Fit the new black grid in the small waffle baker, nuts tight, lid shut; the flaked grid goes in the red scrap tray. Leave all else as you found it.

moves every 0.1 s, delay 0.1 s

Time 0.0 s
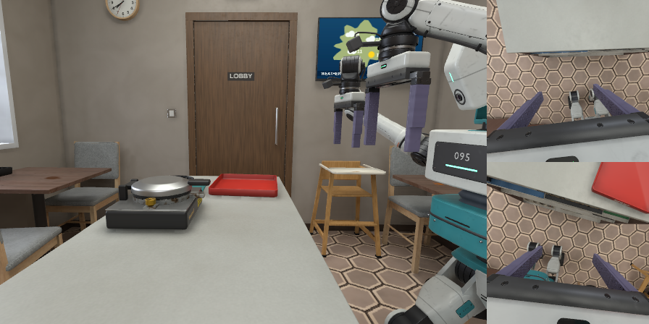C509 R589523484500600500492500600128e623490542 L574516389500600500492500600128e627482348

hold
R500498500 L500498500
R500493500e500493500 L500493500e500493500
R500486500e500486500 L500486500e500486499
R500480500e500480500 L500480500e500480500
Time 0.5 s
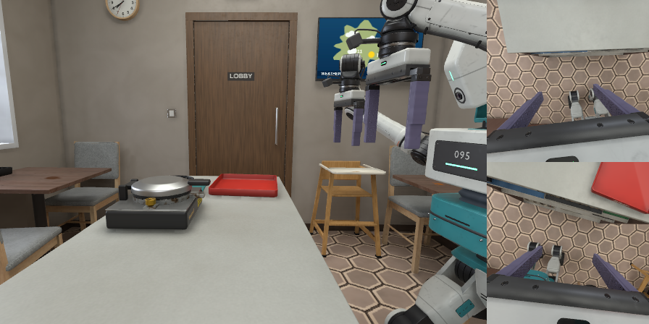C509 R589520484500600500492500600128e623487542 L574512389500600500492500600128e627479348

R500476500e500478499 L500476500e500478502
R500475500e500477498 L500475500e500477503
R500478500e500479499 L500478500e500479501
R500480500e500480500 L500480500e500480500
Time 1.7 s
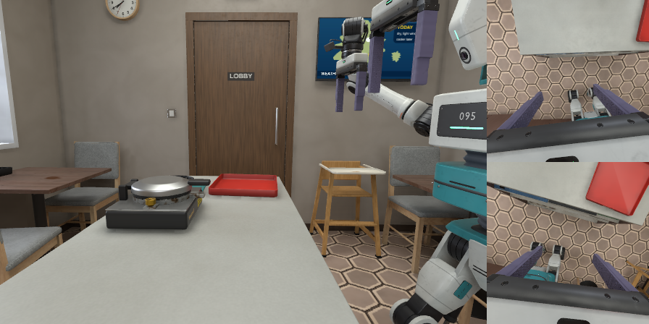C509 R589491484500600500492500600128e623459542 L574484389500600500492500600128e627451349

R500488500e500484502 L500488500e500483496
R500495500
hold
hold
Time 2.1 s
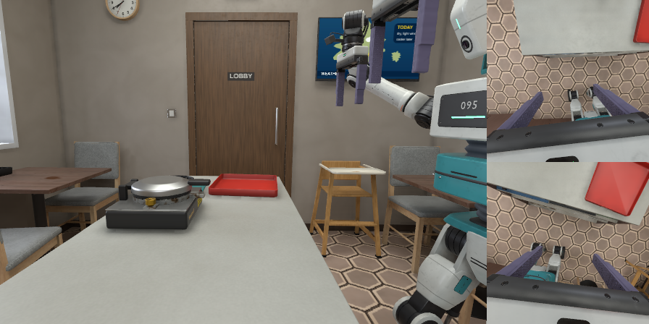C509 R589488484500600500492500600128e623455542 L574481389500600500492500600128e627447348

hold
hold
R500499500 L500499500
B506500499
B518500498
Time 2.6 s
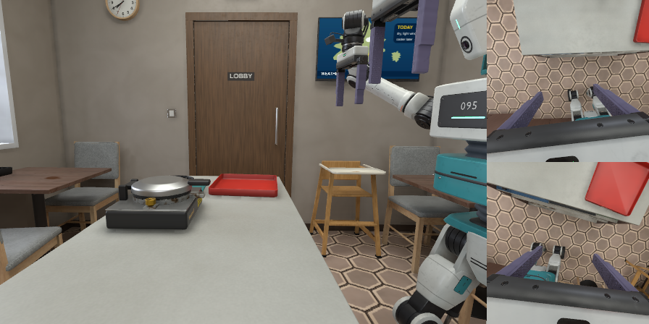C509 R589488484500600500492500600128e622455542 L574481389500600500492500600128e626447348

B532500496
B544500494
B553500493
B559499492
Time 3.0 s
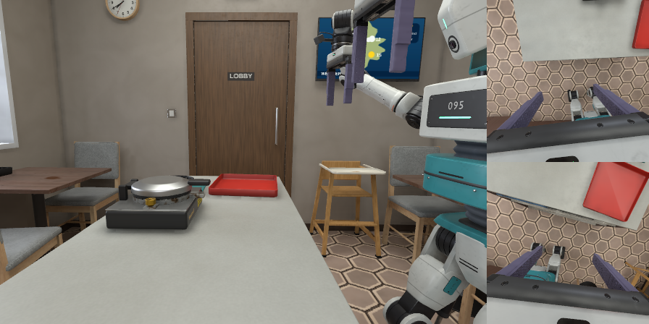C509 R575488485500600500494500600128e606455542 L558481389499600500493500600128e607447348

B561499492
B560500492
B556500493
B548500494
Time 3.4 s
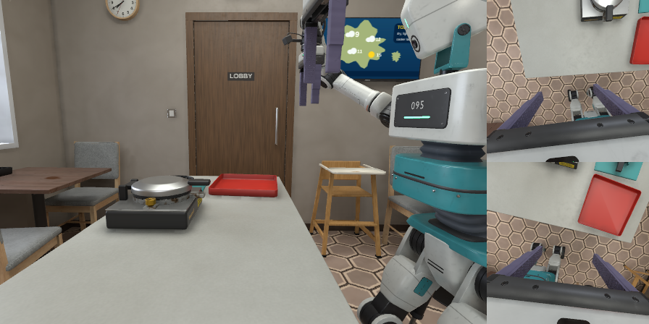C509 R549488486500600500496500600128e582455542 L530481391500600500496500600128e579447348

B538500495
B526500496
B512499498
B503500504
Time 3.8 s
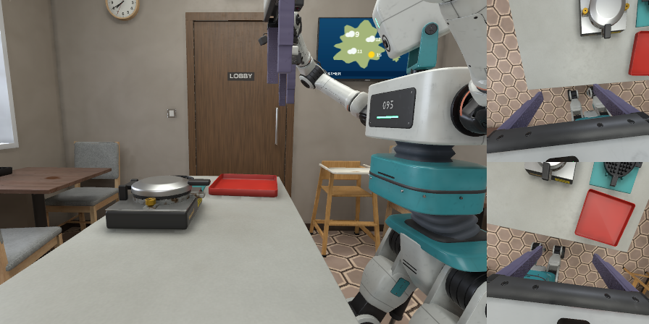C509 R534488486501600500497500600128e571455542 L514481392500600500497500600128e565447349

B501500514
B504500526
L498501498 B507500538
R498501499 B509501549
